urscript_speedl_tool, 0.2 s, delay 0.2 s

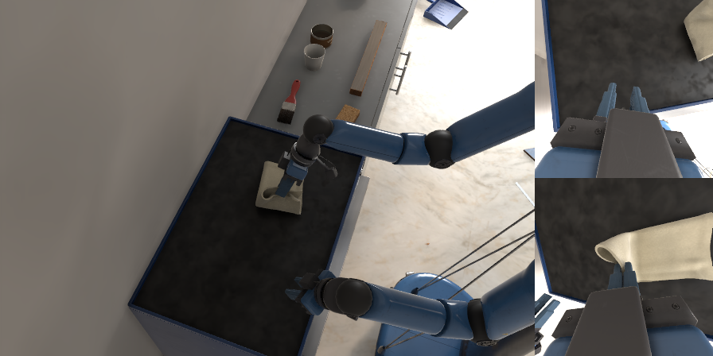R 35 1147 712, -38 90 -23, 16 31 94, 6. L 66 1159 436, -48 79 38, 62 0 78, 28. Camera 2212, 0 84 55, 100 0 0

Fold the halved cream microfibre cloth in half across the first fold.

speedl(in_tool([0.008, 0.179, -0.019, 0.51, 0.05, 0.25]), a=5) # right
rq_move(243) # right
speedl(in_tool([0.000, 0.000, 0.000, 0.00, 0.00, 0.00]), a=5) # left
rq_move(178) # left
